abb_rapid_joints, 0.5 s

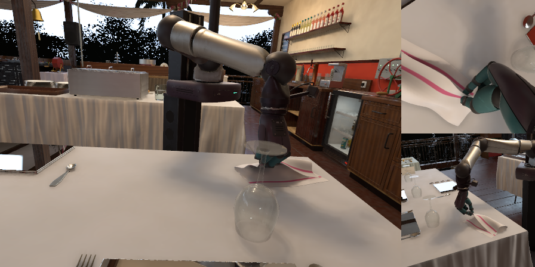R joints 68 81 73 75 101 -72 -142, 524 -274 58, -46 30 -84, 70 -46 -54, 0, tips 14 38 125, 16 52 126, 6 44 66, -10 41 59, -21 40 54. Torso joints 674. Camera 773 -811 285, -65 71 -27, 73 68 6
MoveAbsJ [67.9,81.5,72.5,75.2,100.6,-72.2,-141.9], vmax, fine, tool0;
g_MoveTo 0.0;
Set_thumb [13.9,37.6,124.8];
Set_index [16.5,52.2,125.5];
Set_middle [6.4,44.4,66.1];
Set_ring [-9.6,41.4,59.2];
Set_little [-21.5,40.2,53.9];
Set_torso [674.0];

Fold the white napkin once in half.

MoveAbsJ [62.8,86.2,71.0,64.1,102.5,-75.3,-148.8], vmax, fine, tool0;
g_MoveTo 0.1;
Set_thumb [14.9,45.7,122.3];
Set_index [17.4,44.7,122.8];
Set_middle [6.4,44.4,66.0];
Set_ring [-9.8,40.8,59.5];
Set_little [-21.2,40.2,53.8];
